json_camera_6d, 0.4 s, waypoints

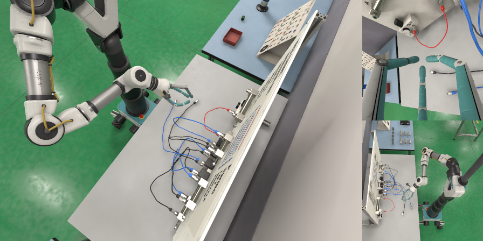R 38 -112 939, 75 21 63, -66 35 67, 18, tips 0 -16 199, 13 7 199, -13 7 199. Base. Camera 1038, 2 -39 -92
{"arm": {"position": [0.038, -0.112, 0.939], "rotation": [0.080, 0.914, -0.399, -0.658, 0.349, 0.667], "gripper": 0.018, "thumb": [0.000, -0.016, 0.199], "index": [0.013, 0.007, 0.199], "middle": [-0.013, 0.007, 0.199]}, "base": [0.000, 0.000, 0.000]}

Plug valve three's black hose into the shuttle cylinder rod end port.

{"arm": {"position": [0.043, -0.104, 1.115], "rotation": [0.452, 0.822, -0.346, -0.597, 0.567, 0.568], "gripper": 0.018, "thumb": [0.000, -0.016, 0.199], "index": [0.014, 0.008, 0.199], "middle": [-0.014, 0.008, 0.199]}, "base": [0.000, 0.000, 0.000]}
